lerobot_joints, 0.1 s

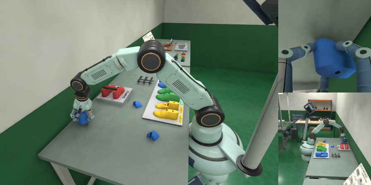R joints 25 29 79 1 49 19, 548 -279 49, 16 -16 -97, 70 -68 23, 51, tips 0 -32 146, 30 16 147, -30 16 147. Torso joints 120. Base. Camera 425 396 598, -25 -81 -54, -95 30 -1
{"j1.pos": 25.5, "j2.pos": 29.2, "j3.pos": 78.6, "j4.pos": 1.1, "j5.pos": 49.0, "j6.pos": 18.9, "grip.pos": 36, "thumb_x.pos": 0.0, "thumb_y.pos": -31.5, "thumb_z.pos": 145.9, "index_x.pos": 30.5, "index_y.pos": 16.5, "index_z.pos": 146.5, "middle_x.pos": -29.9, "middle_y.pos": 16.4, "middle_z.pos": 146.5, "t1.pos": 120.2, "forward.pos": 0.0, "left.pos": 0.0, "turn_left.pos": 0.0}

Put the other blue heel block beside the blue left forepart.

{"j1.pos": 26.4, "j2.pos": 26.0, "j3.pos": 78.2, "j4.pos": 1.5, "j5.pos": 52.5, "j6.pos": 17.9, "grip.pos": 25, "thumb_x.pos": 0.0, "thumb_y.pos": -19.8, "thumb_z.pos": 142.1, "index_x.pos": 12.3, "index_y.pos": 7.5, "index_z.pos": 139.9, "middle_x.pos": -11.9, "middle_y.pos": 7.3, "middle_z.pos": 139.9, "t1.pos": 120.3, "forward.pos": -0.1, "left.pos": 0.1, "turn_left.pos": 0.0}
